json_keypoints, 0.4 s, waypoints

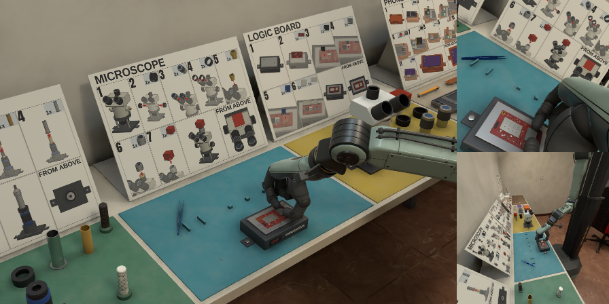R 463 198 35, 1 10 -99, 99 -15 0, 5, tips 23 38 128, 24 72 131, 8 53 80, -14 50 71. Camera -154 936 790, 62 -58 -53, -68 -74 1
{"arm": {"points": [461.6, 185.6, 154.4, 450.7, 199.8, 35.1, 475.7, 195.9, 35.0], "thumb": [22.5, 38.4, 128.3], "index": [24.0, 72.4, 130.7], "middle": [7.8, 53.1, 80.0], "ring": [-13.7, 50.3, 71.3]}}

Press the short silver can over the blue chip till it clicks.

{"arm": {"points": [461.4, 185.5, 153.3, 451.5, 199.6, 34.0, 474.7, 196.0, 33.9], "thumb": [23.0, 38.9, 127.8], "index": [24.3, 70.2, 129.5], "middle": [7.8, 52.6, 80.8], "ring": [-13.7, 50.4, 71.2]}}
